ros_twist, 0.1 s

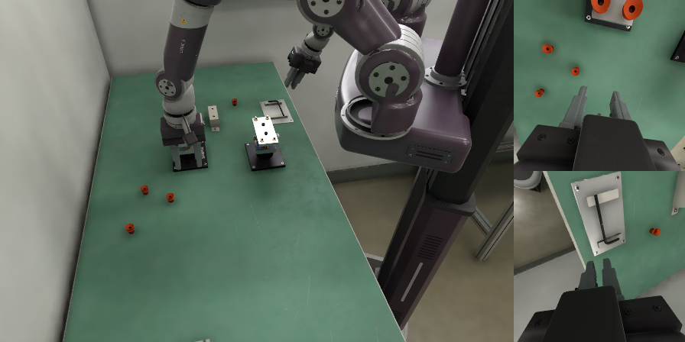R 351 -304 899, 40 6 -91, 82 43 39, 14. L 464 219 948, 0 0 -100, -86 -51 0, 40. Base. Camera 74 808 1554, 25 -69 -68, -94 -34 -1

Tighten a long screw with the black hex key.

right_twist: {linear: {x: -0.008, y: 0.065, z: -0.001}, angular: {x: 0.38, y: -0.14, z: 0.22}}
right_gripper: {position: 0.014}
left_twist: {linear: {x: 0.000, y: 0.000, z: 0.000}, angular: {x: 0.00, y: 0.00, z: 0.00}}
left_gripper: {position: 0.040}
cmd_vel: {linear: {x: 0.000, y: 0.000}, angular: {z: 0.00}}
